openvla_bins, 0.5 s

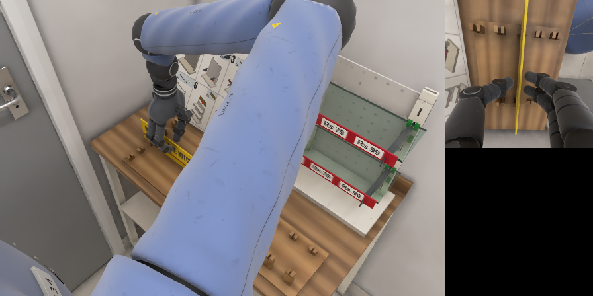R -149 -23 1137, -2 68 73, -67 53 -51, 19, tips 0 -22 177, 15 20 178, -15 20 178. Camera 934, 0 -66 -75

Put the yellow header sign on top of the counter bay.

128 128 128 128 128 128 4 128 136 128 128 121 128 128 120 128
